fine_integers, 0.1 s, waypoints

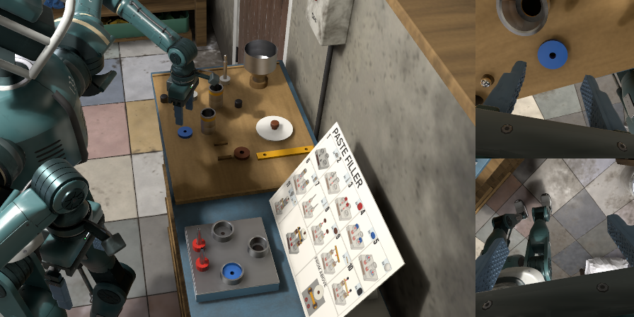R 309 -280 389, 0 0 -100, 0 -100 0, 110. L 193 464 91, -1 -1 -100, -4 -100 1, 62. Base. Camera 695 -753 1227, -19 68 -71, 95 30 3
30931,-27956,38871,-31410,2,2,11000,19331,46439,9100,31346,-552,-152,6165,0,0,0

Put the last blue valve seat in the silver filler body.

30939,-27904,38839,-31412,0,-1,11000,19220,46620,8664,31376,-503,-179,6165,64,40,0
